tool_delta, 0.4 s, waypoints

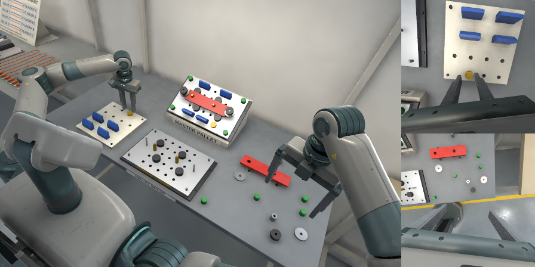R 296 554 344, 0 100 0, 70 0 -72, 128. L -285 803 950, 0 100 0, -96 0 29, 40. Base. Camera 867, 7 71 71, 100 -9 0

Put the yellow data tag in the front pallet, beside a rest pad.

R500500500 L498502532500499499500 B500500500
